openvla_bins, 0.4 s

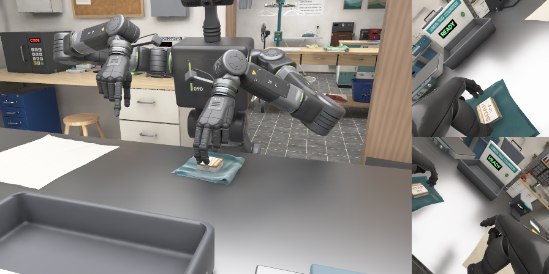R -229 -84 886, 2 94 33, -12 33 -94, 57, tips 12 2 124, 22 105 125, 6 44 68, -10 41 60, -22 41 55. L 8 38 791, 1 94 33, 38 -31 87, 62, tips 15 -8 125, 24 -86 126, 6 -85 126, -10 -40 66, -21 -39 60. Camera 340, -1 -94 -33

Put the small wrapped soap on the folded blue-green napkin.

128 128 128 128 128 128 152 128 128 128 128 128 128 128 128 128 128 128 128 128 128 128 140 104 119 128 128 128 167 128 128 128 128 128 128 128 128 128 128 128 128 128 128 128
